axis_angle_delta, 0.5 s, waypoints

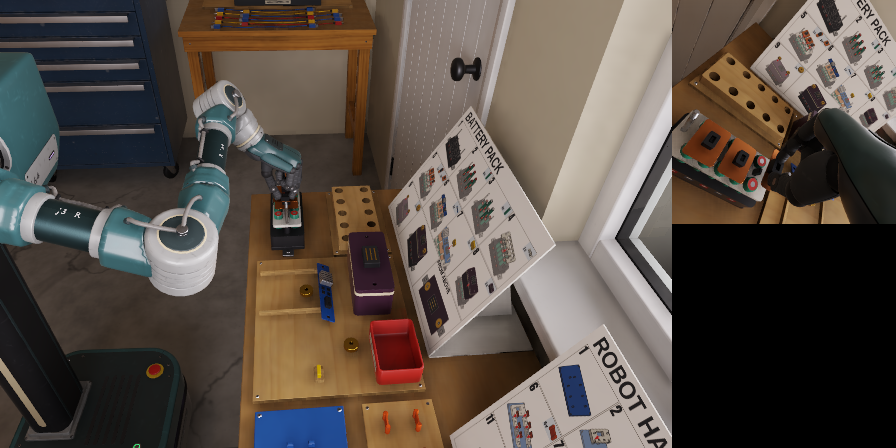R 521 87 119, 1 -11 -99, 100 1 1, 4, tips 16 34 125, 16 62 126, 6 44 64, -10 42 58, -21 42 52. Camera 563 -749 758, 6 75 -65, 100 -6 2

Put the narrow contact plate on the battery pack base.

position: 0.1 0.1 -2.3; rotation: 0.87 0.43 0.24 0.1; gripper: 0.0; thumb: 0.1 1.0 -0.3; index: 0.1 -1.0 -0.3; middle: 0.0 0.0 0.0; ring: -0.1 -0.1 0.0; little: 0.0 0.0 0.0
